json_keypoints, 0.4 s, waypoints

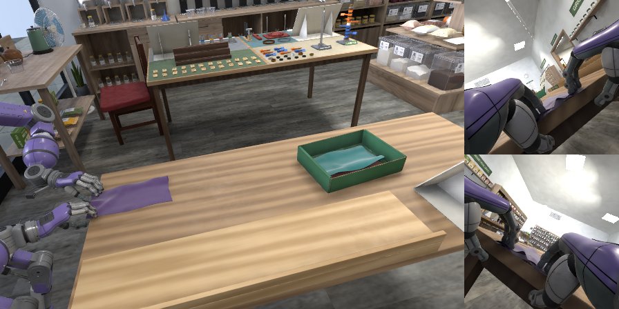R 443 -50 -6, 62 32 -72, 68 24 69, 41, tips 15 19 124, 21 74 125, 4 75 125, -13 75 122. L 442 54 -6, 62 -32 -71, -68 24 -70, 40, tips 15 -19 125, 21 -74 125, 4 -75 125, -13 -75 122. Base. Camera 815 -797 658, 14 81 -57, 97 -22 -7
{"right": {"points": [368.4, -88.7, 80.4, 422.1, -57.6, -26.7, 463.3, -43.1, 15.3], "thumb": [14.8, 19.2, 123.9], "index": [21.2, 74.3, 125.2], "middle": [4.4, 75.2, 125.5], "ring": [-12.9, 74.8, 121.9]}, "left": {"points": [367.5, 92.4, 79.6, 421.8, 61.3, -27.1, 462.6, 47.0, 14.8], "thumb": [14.7, -19.2, 124.7], "index": [21.1, -74.3, 125.1], "middle": [4.3, -74.7, 125.4], "ring": [-12.9, -74.9, 121.9]}, "base": [0.0, 0.0, 0.000]}

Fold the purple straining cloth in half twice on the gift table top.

{"right": {"points": [370.1, -87.2, 85.8, 424.3, -55.6, -20.5, 463.8, -41.8, 19.6], "thumb": [14.9, 19.7, 123.9], "index": [21.2, 73.6, 125.2], "middle": [4.4, 69.4, 124.5]}, "left": {"points": [369.7, 92.4, 85.2, 424.3, 61.0, -20.9, 463.6, 47.4, 18.9], "thumb": [14.8, -19.8, 124.7], "index": [21.0, -74.1, 125.1], "middle": [4.4, -69.3, 124.2]}, "base": [0.1, 0.1, 0.000]}
